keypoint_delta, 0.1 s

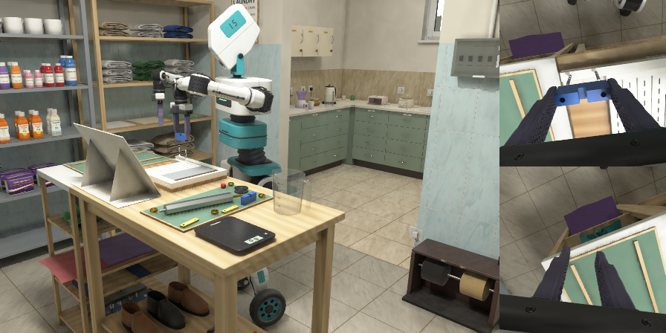R -494 395 2355, -1 100 0, 25 0 -97, 38. L -336 421 2096, 0 100 0, 70 0 -71, 75. Base. Camera 572, 0 26 96, 100 -1 0

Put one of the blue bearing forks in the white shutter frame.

R500500500 L501519500492499507506499493 B500500500
